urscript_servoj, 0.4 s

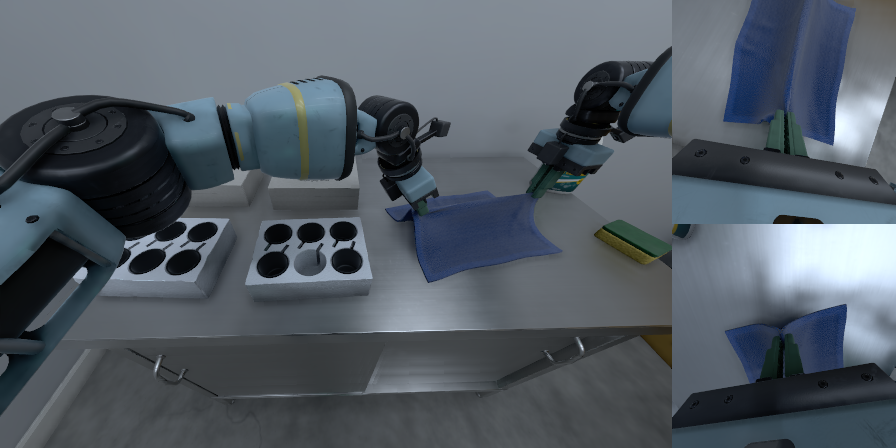R joints -31 141 37 53 -51 81 -102, 618 -470 85, -1 1 -100, -98 -20 1, 5. L joints 132 -5 -100 64 -67 54 -12, 561 -187 88, 12 -51 -85, -97 -23 0, 3. Torso joints 379. Camera 206 -2 385, 72 -2 -69, -2 -100 0
servoj([-0.5339, 2.4622, 0.6404, 0.9251, -0.8831, 1.4156, -1.7834]) # right
rq_move(244) # right
servoj([2.3094, -0.0927, -1.7524, 1.1125, -1.1694, 0.9506, -0.2071]) # left
rq_move(248) # left
set_torso([0.379])

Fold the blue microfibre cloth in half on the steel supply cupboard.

servoj([-0.4665, 2.5241, 0.7059, 0.7844, -0.9016, 1.6071, -1.6681]) # right
rq_move(239) # right
servoj([2.3710, -0.1113, -1.6339, 0.9014, -1.0785, 1.1067, -0.3742]) # left
